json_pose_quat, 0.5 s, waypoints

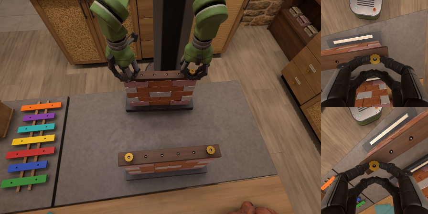R 619 -80 267, 0 0 -100, 33 94 0, 19, tips 18 -17 146, 18 17 146, -18 5 142, -18 -5 142. L 555 168 267, 0 0 -100, -8 100 0, 18, tips 18 18 146, 18 -16 146, -18 -6 142, -18 4 142. Base. Camera 999 124 782, -47 -8 -88, -21 98 2
{"right": {"position": [0.619, -0.080, 0.267], "rotation": [0.002, 0.168, 0.986, -0.002], "gripper": 0.019, "thumb": [0.018, -0.017, 0.146], "index": [0.018, 0.017, 0.146], "middle": [-0.018, 0.005, 0.142], "ring": [-0.018, -0.005, 0.142]}, "left": {"position": [0.555, 0.168, 0.267], "rotation": [0.000, -0.040, 0.999, 0.002], "gripper": 0.018, "thumb": [0.018, 0.018, 0.146], "index": [0.018, -0.016, 0.146], "middle": [-0.018, -0.006, 0.142], "ring": [-0.018, 0.004, 0.142]}, "base": [0.000, 0.000, 0.000]}

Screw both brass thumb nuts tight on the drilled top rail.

{"right": {"position": [0.604, -0.091, 0.267], "rotation": [0.002, 0.677, 0.736, -0.001], "gripper": 0.004, "thumb": [0.018, 0.005, 0.136], "index": [0.018, -0.014, 0.130], "middle": [-0.018, -0.014, 0.131], "ring": [-0.018, 0.014, 0.132]}, "left": {"position": [0.548, 0.152, 0.267], "rotation": [0.000, 0.431, 0.902, 0.001], "gripper": 0.003, "thumb": [0.018, -0.005, 0.136], "index": [0.018, 0.014, 0.130], "middle": [-0.018, 0.014, 0.131], "ring": [-0.018, -0.015, 0.131]}}
